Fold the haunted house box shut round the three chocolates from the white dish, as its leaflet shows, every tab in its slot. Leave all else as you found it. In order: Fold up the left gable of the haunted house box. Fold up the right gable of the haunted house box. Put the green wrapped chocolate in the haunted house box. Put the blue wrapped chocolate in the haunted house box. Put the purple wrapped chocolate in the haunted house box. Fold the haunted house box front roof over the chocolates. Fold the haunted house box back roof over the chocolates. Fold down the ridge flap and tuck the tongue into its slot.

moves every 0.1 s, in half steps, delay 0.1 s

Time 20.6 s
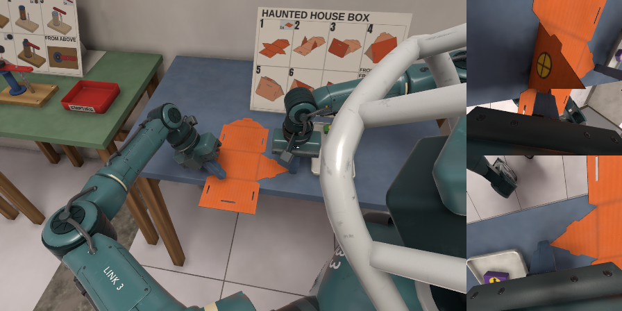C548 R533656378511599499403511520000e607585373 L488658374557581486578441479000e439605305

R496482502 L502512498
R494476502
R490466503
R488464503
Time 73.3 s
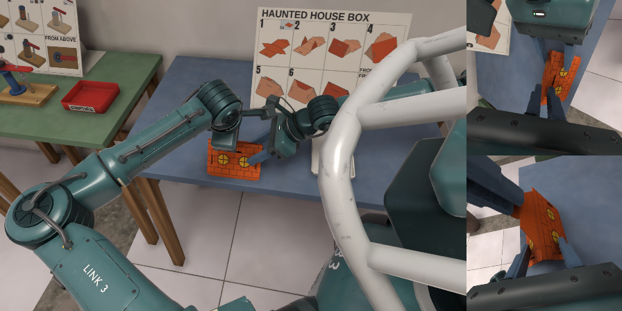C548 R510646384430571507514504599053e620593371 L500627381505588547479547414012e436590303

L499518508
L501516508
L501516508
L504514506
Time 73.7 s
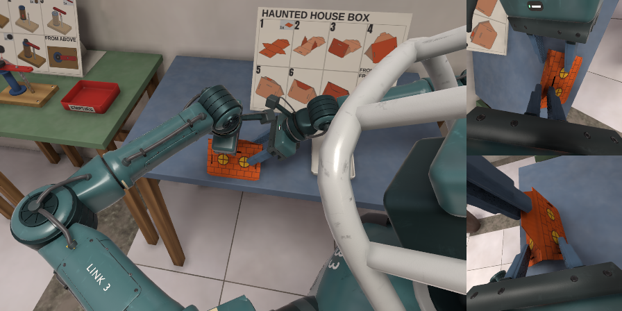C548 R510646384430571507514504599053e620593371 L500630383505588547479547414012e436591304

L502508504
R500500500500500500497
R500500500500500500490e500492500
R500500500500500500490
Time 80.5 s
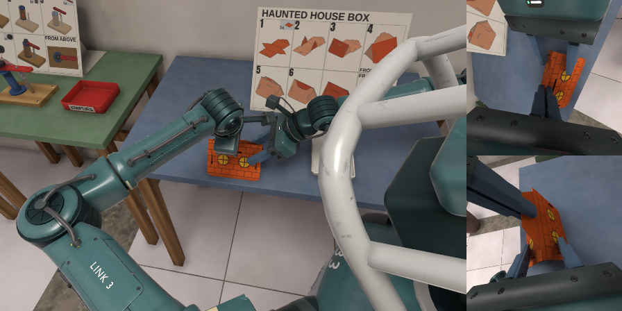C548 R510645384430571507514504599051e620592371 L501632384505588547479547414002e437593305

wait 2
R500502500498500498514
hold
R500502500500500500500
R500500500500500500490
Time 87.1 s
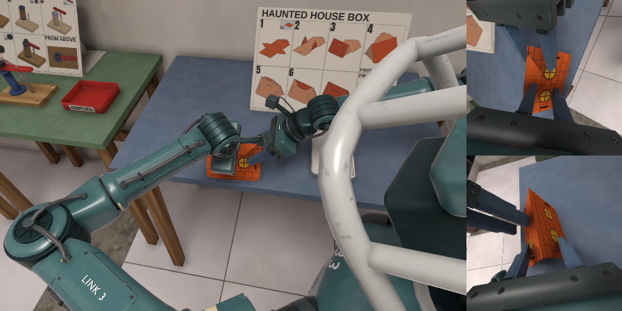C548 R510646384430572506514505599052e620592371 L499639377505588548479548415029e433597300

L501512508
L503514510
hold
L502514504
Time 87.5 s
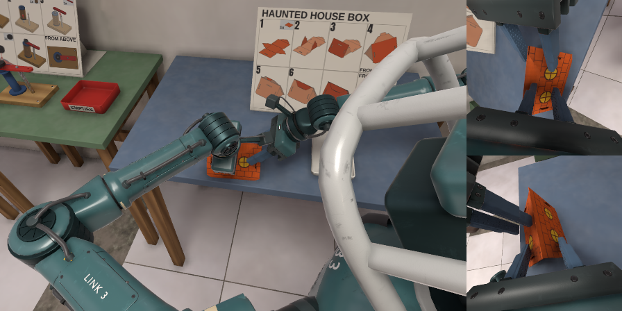C548 R511646385431572507515504599053e620592371 L499640379505587548479548415028e434597300

L502512500
L500508494
L499500488
L497486482
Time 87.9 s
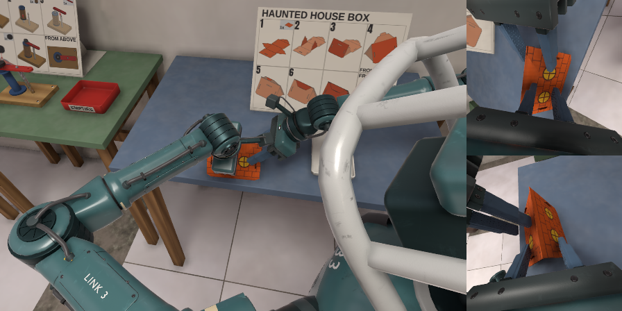C548 R511646385431572507515504599052e620592371 L499641378505588548479547415028e433597300

L496470476
L496468472
L496476476
hold
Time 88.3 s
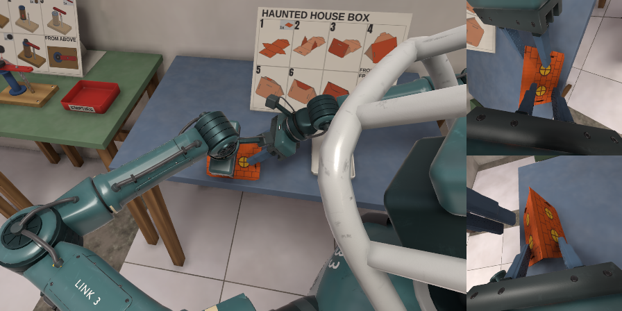C548 R511646385431572507515504599052e620592371 L499635372505588547479547414028e431595297

L500498498
hold
hold
R500498500500500500520 L483474491
R500494500 L466448479e479470464
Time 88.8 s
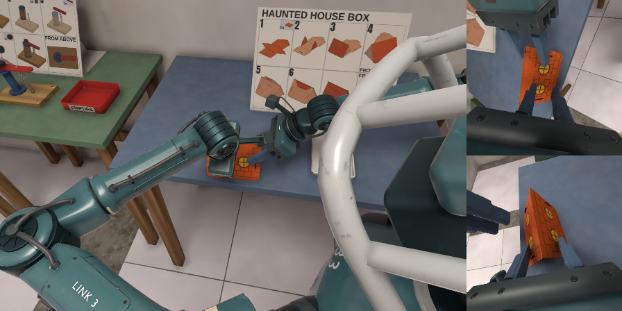C548 R511646385431572507514505599053e620592371 L498634371505588547479547414028e430593295

R500478500 L460438473
R508464499 L460440473
R533466495500496500500 L462442475
R557470490500494500500 L466446477
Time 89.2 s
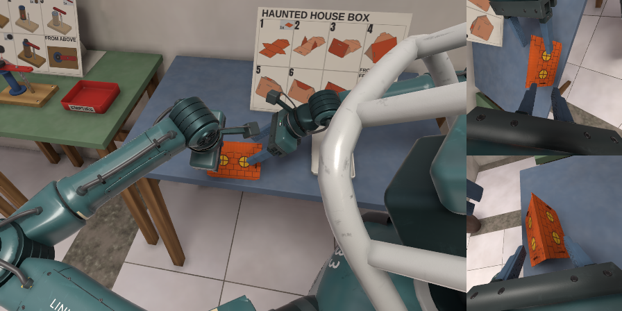C548 R511641384431572507514505599072e621590371 L490622366505588547479547414028e426588288

R567462489500494500500 L481466486
R567450489
R561438491
R551436492
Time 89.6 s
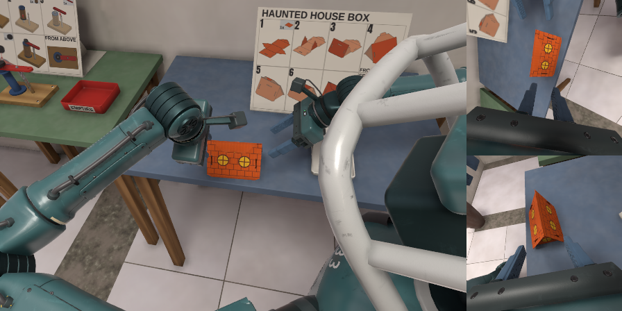C548 R527631382430572505511504599072e639586364 L486614363505588547479547414028e424586283

R530460496
R510486499
hold
R498500500
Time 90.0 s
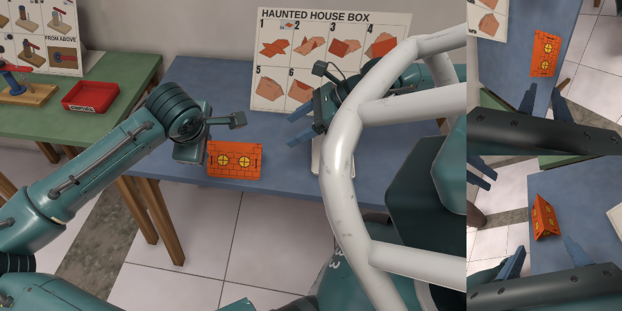C548 R532623381430572505511504599072e642585362 L486614363505588547479547414028e424586283

hold
hold
hold
hold
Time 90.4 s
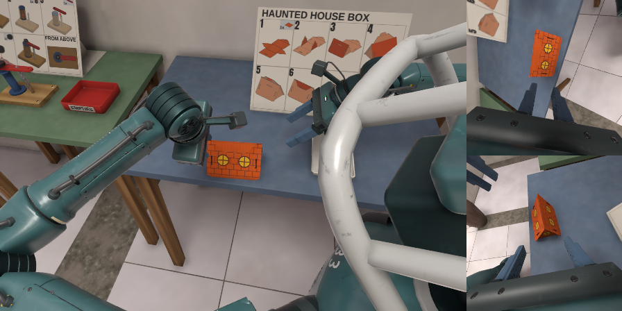C548 R532623381430572504511504599072e642585362 L486614363505588547479547414028e424586283

hold
hold
hold
hold
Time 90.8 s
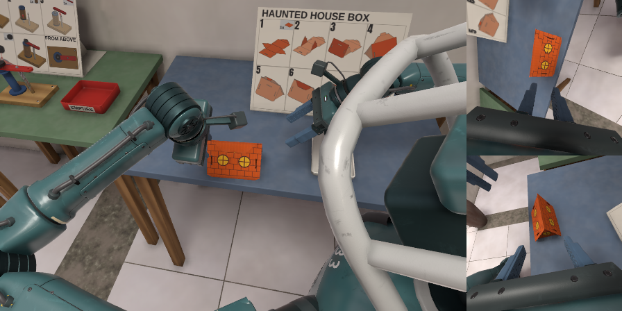C548 R532623381430572504511504599072e642585362 L486614363505588547479547414028e424586283

done
